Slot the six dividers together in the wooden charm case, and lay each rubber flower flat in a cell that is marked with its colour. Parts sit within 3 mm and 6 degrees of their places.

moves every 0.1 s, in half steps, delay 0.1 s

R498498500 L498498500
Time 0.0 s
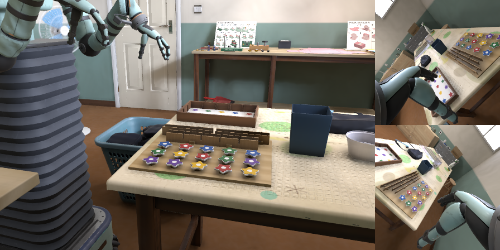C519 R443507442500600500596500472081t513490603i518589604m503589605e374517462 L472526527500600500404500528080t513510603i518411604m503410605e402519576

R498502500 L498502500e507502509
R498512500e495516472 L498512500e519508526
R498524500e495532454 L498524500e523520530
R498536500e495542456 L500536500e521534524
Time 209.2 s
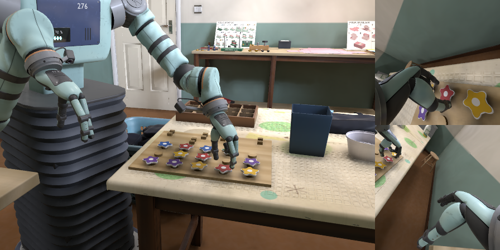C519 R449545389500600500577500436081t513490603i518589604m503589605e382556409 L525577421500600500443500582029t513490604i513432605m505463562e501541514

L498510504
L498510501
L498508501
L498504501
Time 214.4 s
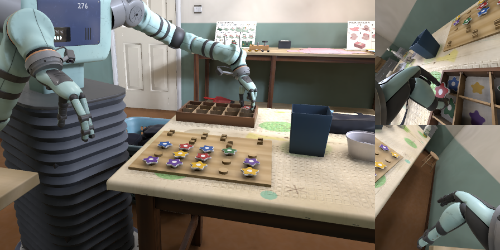C519 R449545390500600500577500436081t513490603i518589604m503589605e382555409 L560572533499600499444501583021t513484604i513438605m505462553e488512591

L520502562
L516504548
L510504533
L505502520
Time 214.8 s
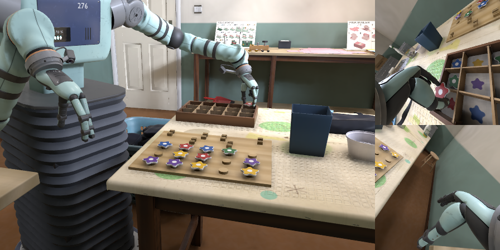C519 R449545390500600500577500436081t513490603i518589604m503589605e382556409 L564573546499600499444501583021t513484604i513438605m505462553e487513591

L501500511
hold
L498496501
hold
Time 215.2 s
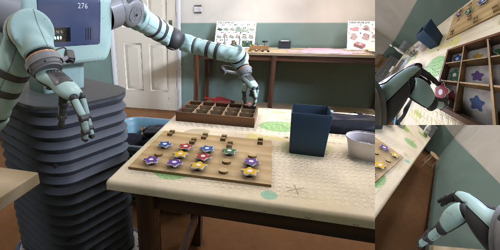C519 R449545390500600500577500436081t513490603i518589604m503589605e382556409 L565574548499600499444500583021t513484604i513438605m505462553e487513590

hold
hold
hold
L497496499
L496496498
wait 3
L498496501
L499498505499502498500
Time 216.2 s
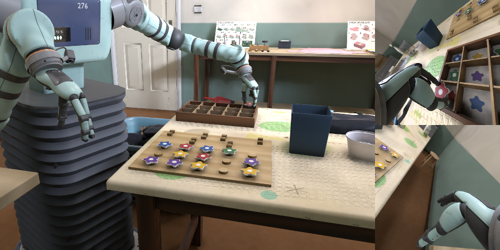C519 R449545390500600500577500436081t513490603i518589604m503589605e382556409 L565574547499600499444500583021t513484604i513438605m505462553e487513590

L499498505499504498500
L498498504499504498500
L497500502
hold
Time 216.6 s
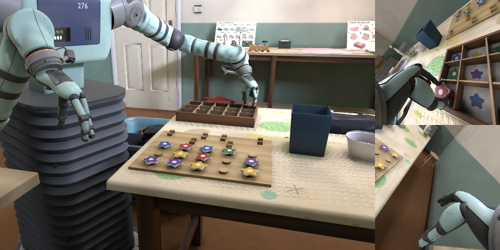C519 R449545390500600500577500436081t513490603i518589604m503589605e382556409 L565574548500600499446501584021t513484604i513438605m505462553e486514590

L497500499
hold
hold
hold
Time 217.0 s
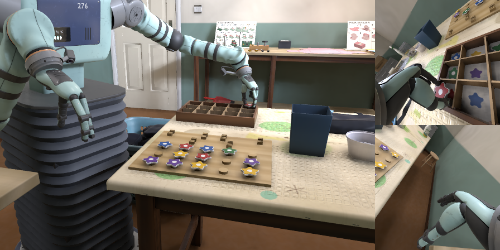C519 R449545390500600500577500436081t513490603i518589604m503589605e382556409 L565575548500600499446501584021t513484604i513438605m505462553e486515590

hold
L494498497500498500500
L492500493
L492500493498498501500
hold
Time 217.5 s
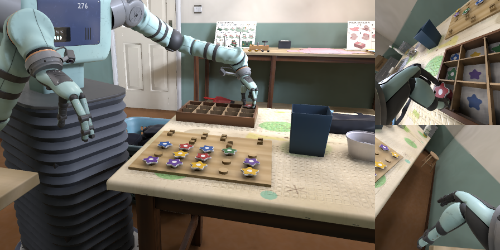C519 R449545390500600500577500436081t513490603i518589604m503589605e382556409 L564576547500600498445502583021t513484604i513438605m505462553e486515590

hold
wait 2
L503498501499502503500
L506500499496504505500
L503498498
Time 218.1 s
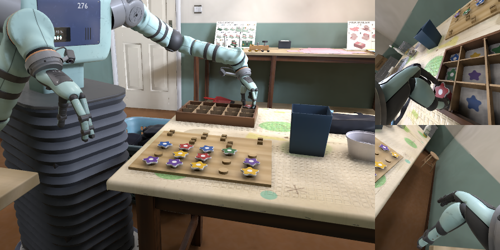C519 R449545390500600500577500436081t513490603i518589604m503589605e382556409 L565576547498600497445501584021t513484604i513438605m505462553e487516589

hold
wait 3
L498496501
hold
hold
